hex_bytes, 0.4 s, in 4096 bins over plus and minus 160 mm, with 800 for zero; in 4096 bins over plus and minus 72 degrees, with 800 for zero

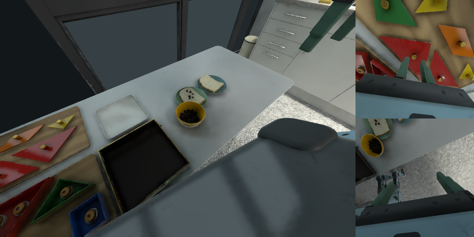R 318 107 287, 0 100 0, 89 0 45, 110. L -586 367 74, 0 100 0, 25 0 97, 29. Base. Camera 439, 0 81 58, 100 0 0

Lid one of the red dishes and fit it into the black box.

8008008008008008000007FE7FD878800800800BB9800800800
